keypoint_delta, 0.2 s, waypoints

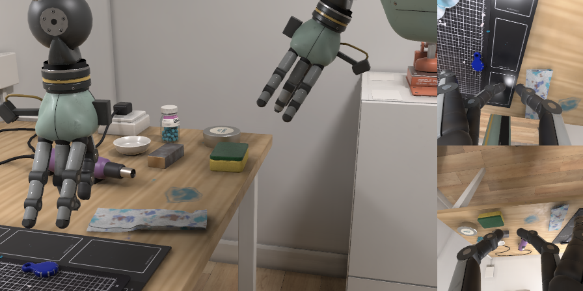R 111 208 901, -44 89 13, -29 0 -96, 23, tips 0 -21 145, 23 102 129, 0 19 147, -23 103 129. L -193 284 672, 1 100 0, 14 0 99, 16, tips 0 18 145, 23 -96 135, 0 -16 146, -23 -102 129. Camera 366, 0 31 95, 100 1 0

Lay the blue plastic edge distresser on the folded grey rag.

R544482550501500495503500504t500500500i500500500m500500500r500500500 L492501472502500504501500495t500500500i500496496m500499500r500499500
